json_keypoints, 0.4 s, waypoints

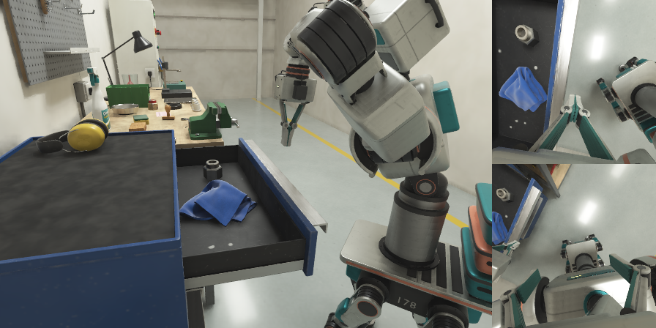R 360 44 1199, -6 0 -100, 0 -100 0, 144. L 407 296 998, 8 8 -99, -73 -68 -11, 0. Camera 80 1063 1248, 48 -80 -37, -85 -52 1
{"right": {"points": [367.9, 43.6, 1319.2, 360.5, 125.5, 1199.4, 360.4, -38.4, 1199.5]}, "left": {"points": [398.2, 286.7, 1117.0, 400.0, 289.0, 996.6, 414.5, 302.6, 998.7]}}

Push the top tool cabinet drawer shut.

{"right": {"points": [367.9, 43.7, 1319.3, 360.5, 125.7, 1199.5, 360.4, -38.2, 1199.5]}, "left": {"points": [393.3, 282.7, 1061.4, 394.9, 284.7, 941.0, 409.7, 298.1, 943.1]}}
